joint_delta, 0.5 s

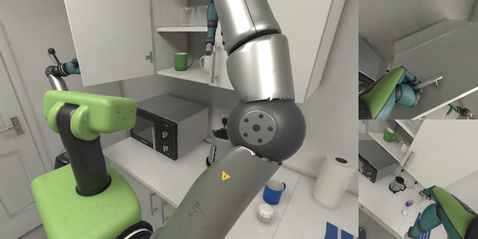R joints 154 18 -80 53 108 -115 34, 376 -108 714, 0 0 -100, 98 21 0, 96, tips 15 -12 123, 21 106 124, 4 106 125, -13 107 122, -28 104 102. L joints 69 69 31 63 116 -102 76, 299 595 632, 7 -95 31, -100 -8 0, 0, tips 16 -46 119, 23 -58 128, 4 -45 122, -13 -49 121, -27 -56 108. Camera -45 -402 758, 62 65 -43, 72 -69 -1

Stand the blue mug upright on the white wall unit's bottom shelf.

L500500501501500500500545t498529505i499480498m499469503r500474500l500480501
